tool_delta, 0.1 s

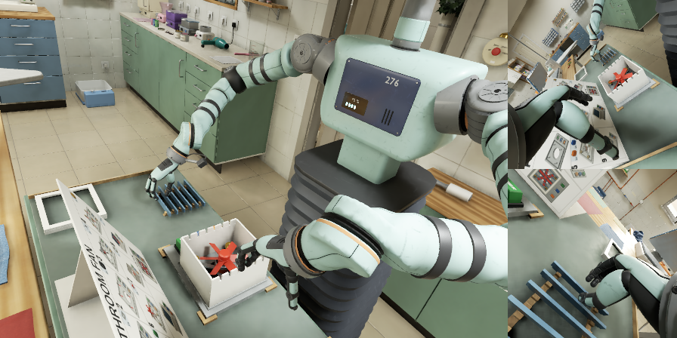R -197 610 819, 0 100 0, -81 0 -59, 22, tips 12 22 105, 18 56 105, 4 56 106. L 79 407 354, 0 100 1, 72 0 -70, 81, tips 13 10 103, 18 -89 104, 3 -90 105. Base. Camera 1512, 7 51 86, 99 -14 0

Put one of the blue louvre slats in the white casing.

R501501500500500500497t500503500i500498500m500497500 L500500500 B500500500
